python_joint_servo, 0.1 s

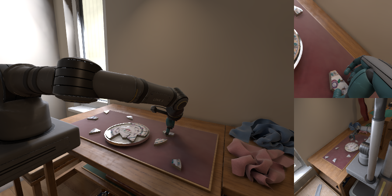R joints 92 84 73 76 -48 49 -41, 454 -332 806, -3 16 -99, 99 16 0, 23, tips 14 15 90, 13 64 91, 5 37 62. Torso joints 526. Base. Camera -101 -534 1096, 85 49 -22, 50 -87 1
arm.servo_j([1.609, 1.469, 1.270, 1.319, -0.837, 0.852, -0.713])
arm.gripper.move(0.023)
arm.move_thumb(0.014, 0.015, 0.090)
arm.move_index(0.013, 0.064, 0.091)
arm.move_middle(0.005, 0.037, 0.062)
torso.move(0.526)
base.move(0.000, 0.000, 0.000)

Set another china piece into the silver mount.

arm.servo_j([1.596, 1.495, 1.257, 1.301, -0.841, 0.843, -0.738])
arm.gripper.move(0.022)
arm.move_thumb(0.014, 0.016, 0.090)
arm.move_index(0.013, 0.063, 0.091)
